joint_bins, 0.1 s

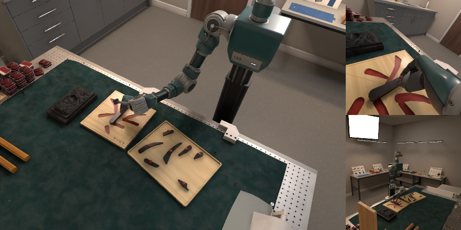R joints 14 11 14 86 -43 -105 121, 437 -469 851, 20 -38 -90, -78 -63 9, 0, tips 15 37 124, 16 59 126, 7 45 65, -10 42 58, -22 41 52. Torso joints 782. Base. Camera 1005 107 1811, -56 -26 -78, -50 86 7

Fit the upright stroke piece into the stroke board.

128 128 128 127 128 129 129 1 128 128 128 128 128 128 128 128 128 128 128 128 128 128 128 128 128 128 128
